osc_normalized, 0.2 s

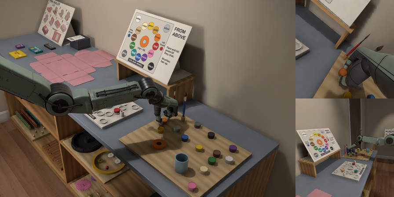R 785 -304 32, 4 -1 -100, 100 -8 4, 15, tips 20 32 149, 21 80 150, 8 52 89, -13 48 79. Base. Camera -131 -1004 831, 64 57 -51, 67 -74 2

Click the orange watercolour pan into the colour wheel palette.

[0.000, 0.000, 0.005, 0.000, 0.000, 0.000, 1.00, 0.003, 0.013, -0.005, 0.001, -0.014, -0.005, 0.000, 0.000, 0.000, 0.000, 0.000, 0.000, 0.000, 0.000, 0.000]
